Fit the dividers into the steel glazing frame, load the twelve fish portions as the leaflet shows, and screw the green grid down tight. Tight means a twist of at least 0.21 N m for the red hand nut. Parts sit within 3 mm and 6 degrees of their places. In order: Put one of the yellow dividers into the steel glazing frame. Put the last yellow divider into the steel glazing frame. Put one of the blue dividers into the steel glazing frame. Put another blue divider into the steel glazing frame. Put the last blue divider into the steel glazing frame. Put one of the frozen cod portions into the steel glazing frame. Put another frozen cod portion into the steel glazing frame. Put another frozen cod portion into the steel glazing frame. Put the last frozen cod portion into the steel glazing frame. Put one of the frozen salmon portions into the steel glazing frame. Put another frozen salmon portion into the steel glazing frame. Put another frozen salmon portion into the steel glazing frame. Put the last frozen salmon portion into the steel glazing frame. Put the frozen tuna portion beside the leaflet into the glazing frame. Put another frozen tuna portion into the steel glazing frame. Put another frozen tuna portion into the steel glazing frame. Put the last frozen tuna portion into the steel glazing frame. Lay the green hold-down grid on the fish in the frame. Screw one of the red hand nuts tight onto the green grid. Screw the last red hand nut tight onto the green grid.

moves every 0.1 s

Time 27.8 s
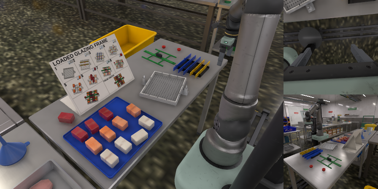C541 R602634471499600500562500578110e580542390

R500500500500500500497
R500500502
R499501505500500500493
R499502511500497500500
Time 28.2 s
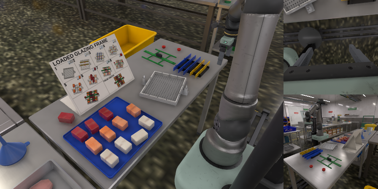C541 R602634472499600500561500579100e580542391

R499503517500494500492
R499505520500490500500
R499505521500486500494
R499505520500484500500
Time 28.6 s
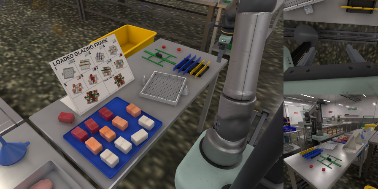C541 R602636481499600500547501588086e579545399

R499505518500483500495
R499505517501483500500
R499505516501483500494
R499505516500483500500
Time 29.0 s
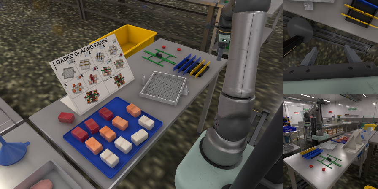C541 R601638488499600500522501598075e580547406

R498504516500483500494
R498504515500483500500
R499505515500483500494
R498506516500483500500
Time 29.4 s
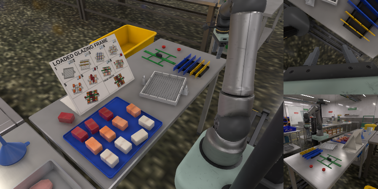C541 R601640496499600499495501600063e581550412

R499505515501483500494
R500504515501484500500
R500505516500484500494
R499506518500483500500
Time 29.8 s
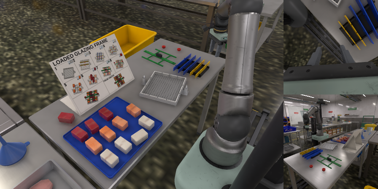C541 R600643503500600499470501595051e583554418

R499505517500483500495
R499504516500483500500
R499503517501483500494
R500503517501484500500
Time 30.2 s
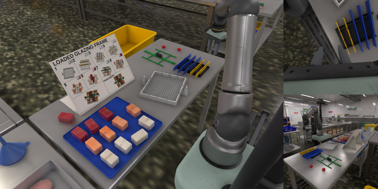C541 R600644511500600499446500584040e584558425

R499504517500484500492
R498505519500483500500
R498505520500483500493
R498505521500486500500
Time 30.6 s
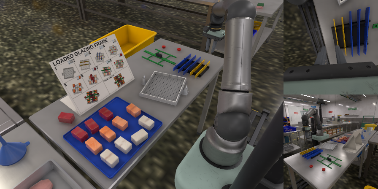C541 R599646519500600499427501568025e586564431

R497506522500489500497
R498505518501493500500
R499503512
R499501506
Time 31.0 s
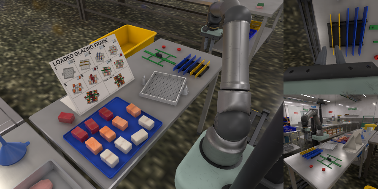C541 R599648526500600499421500561022e587570438

R499501503500500500500
hold
hold
hold
R500504500
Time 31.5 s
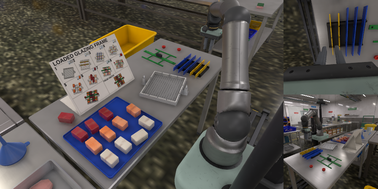C541 R598648526500600499421501561022e587571438

R500509500
R501516500
R501523501
R502530502
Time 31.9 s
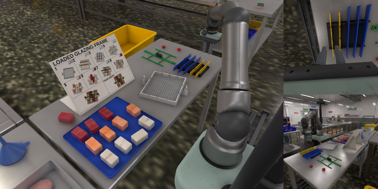C541 R599655527500600499421501561022e587573440

R503536503
R502538504
R501537505
R500532504
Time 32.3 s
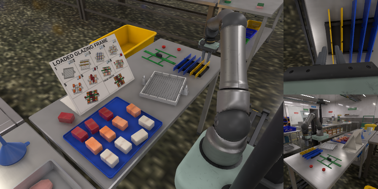C541 R599671528500600499421501561022e589579445

R501526502
R501517501
R501510501
R500505500
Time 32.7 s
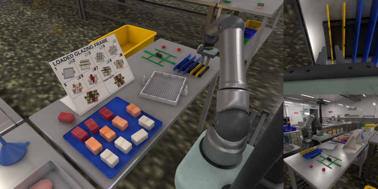C541 R600680529500600499421501561022e589583447

hold
hold
hold
R500503500
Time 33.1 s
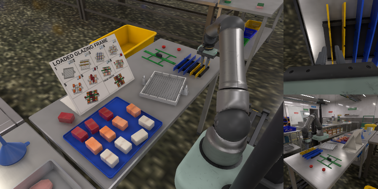C541 R600680529500600499421500561022e589583447

R500507500
R499511500
R499513500
R499512500
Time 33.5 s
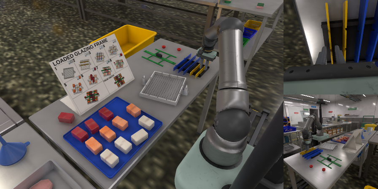C541 R599685529500600499421501561022e589585448

R499509500
hold
R500501501
hold
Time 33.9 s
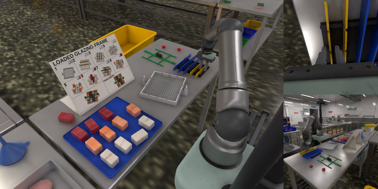C541 R599687529500600499421501561022e589586449

hold
R500499500500500500478
hold
R500500500
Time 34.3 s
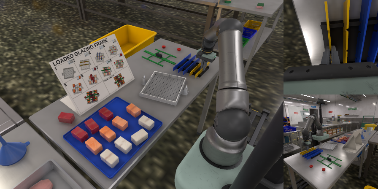C541 R599687529500600499421501561003e589586449

hold
hold
hold
hold
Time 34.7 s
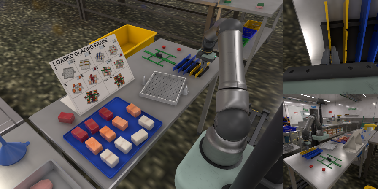C541 R599687529500600499421501561003e589586449

R501497500
R501493499
R501488499
R500486500
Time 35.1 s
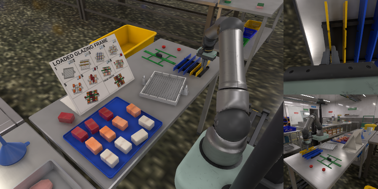C541 R600683529500600499421501561003e589585448

R499481500
R498476499500501500500
R492470494500503500500
R484468489500505500500
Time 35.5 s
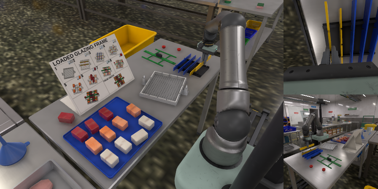C541 R597671527500600500423500564003e588579445

R475474483500510500500
R471484478499515500500e479476482
R469491476499517500500e477479482
R469495476500517500500
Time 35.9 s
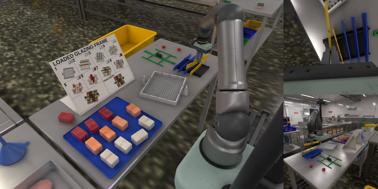C541 R584665517500600500439500580003e580569436

R470498477500518500500
R469498478500518500500
R470498479499517500500
R469498479499517500500
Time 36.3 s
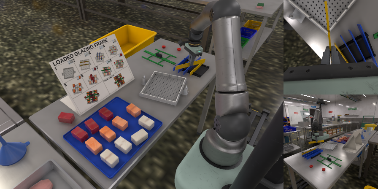C541 R571664507500600499463501593003e572562429

R469499478500518500500
R469499476500518500500
R470500476500518500500
R471501478500518500500
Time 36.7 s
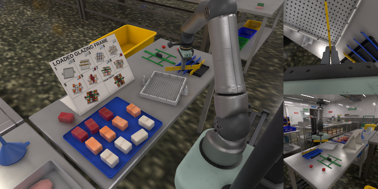C541 R557664497500600500491500600003e565557422

R470501479500517501500
R469501479499517501500
R469501478499518500500
R469503476500517500500
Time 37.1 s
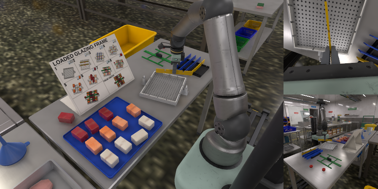C541 R543665487499600500518500598003e559554415

R469507475500516500500
R468512476500515500500
R471521481499510500500
R478527487499506500500
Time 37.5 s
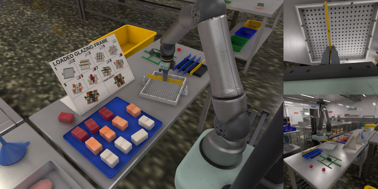C541 R530672477499600499536501593003e552554411

R488527494
R495522497
R499516499
R500510500
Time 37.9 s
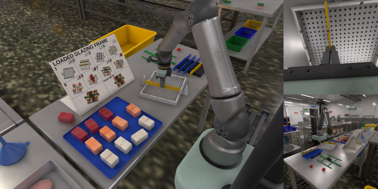C541 R528681476499600499537501593003e548558415

R500505500
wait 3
R500500500
R501501500
R501503499
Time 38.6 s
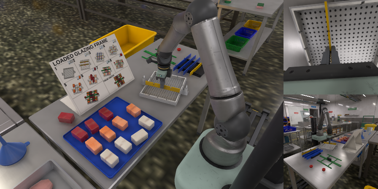C541 R528682476499600499537501593003e548558416

R501504499
R500504500
R500504501
R499503501501500500500
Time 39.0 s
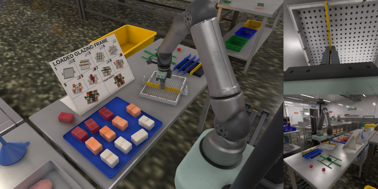C541 R528683476500600499537501593003e547559417

hold
R499502500501500502500
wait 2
R499501500
hold
R499500500
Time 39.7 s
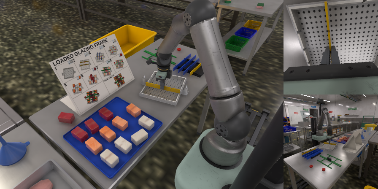C541 R528683476501600499537500593003e547559417

hold
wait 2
R499501501
R499500501
hold
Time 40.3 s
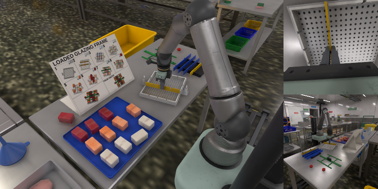C541 R528683476500600500537500593003e547559417

hold
hold
R500501500
R500503500
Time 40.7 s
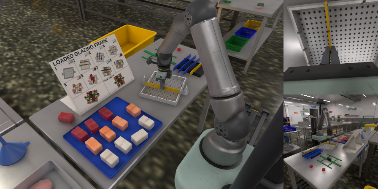C541 R528683476499600500537500593003e548559417

R500505500
R500505500
R500505500
R499505500
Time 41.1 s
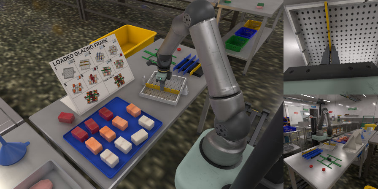C541 R528686476499600500537500593003e547560418

R499505501
R499504501
hold
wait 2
R500501500
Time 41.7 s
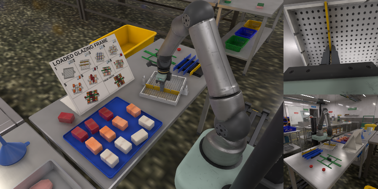C541 R528687476499600500537500593003e547561419

hold
R500502499
R500503499
hold
hold
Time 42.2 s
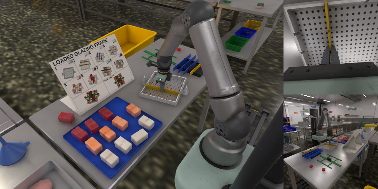C541 R528687476499600500537500593003e547561419

R500502499499500500514
R500501499499500500517
R500500500500500499500
R500498500
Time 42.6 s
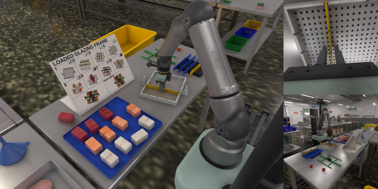C541 R528687476499600500537500593020e546561419

hold
hold
hold
R500496500
R501492500
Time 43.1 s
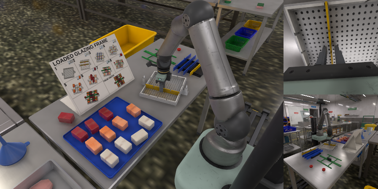C541 R528686476500600500537500593020e547560418

R501485501
R501479501
R503472503500498500500
R508469507500496500500
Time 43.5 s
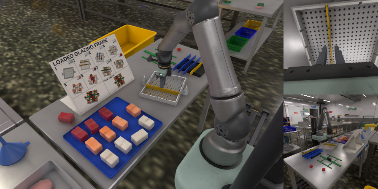C541 R529677476499600500536500593020e549556414

R518471515500492500500e512492494
R525477522500487500500
R526487525499484500500
R526495526499483500500
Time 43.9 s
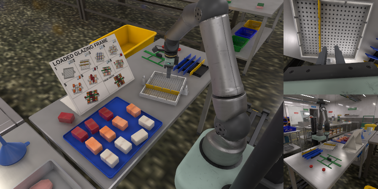C541 R538667485499600500519500598020e555555415

R526499526500483500500
R527499526501483500500
R528498524500483500500
R528499522500483500500
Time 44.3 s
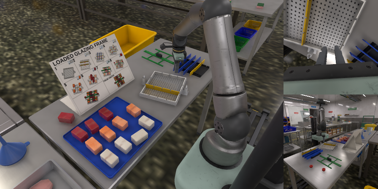C541 R550666497500600499492501600020e561558422

R528499523501482500500
R529499524500482500500
R528500525500483500500
R527500524500483500500
